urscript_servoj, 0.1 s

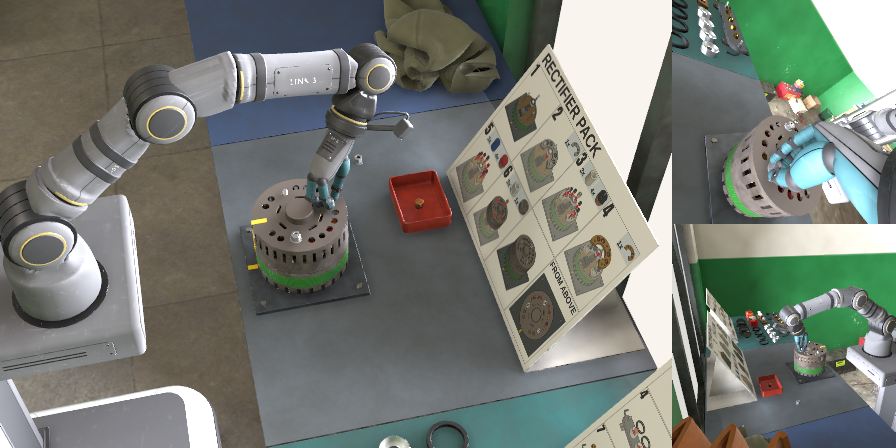R joints -12 47 -5 56 -14 111 151, 497 9 131, 0 -1 -100, -83 -56 0, 5, tips 12 29 105, 20 46 106, 5 48 105. Torso joints 495. Base. Camera 315 -1001 1279, 12 64 -76, 98 -21 -2
servoj([-0.2011, 0.8144, -0.0941, 0.9711, -0.2357, 1.9350, 2.6427])
rq_move(238)
set_thumb([0.012, 0.029, 0.105])
set_index([0.020, 0.046, 0.106])
set_middle([0.005, 0.048, 0.105])
set_torso([0.495])
set_base([0.000, 0.000, 0.0000])

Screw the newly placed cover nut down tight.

servoj([-0.1957, 0.8165, -0.0931, 0.9690, -0.2266, 1.9340, 2.6455])
rq_move(247)
set_thumb([0.013, 0.031, 0.104])
set_index([0.020, 0.045, 0.105])
set_middle([0.005, 0.047, 0.105])
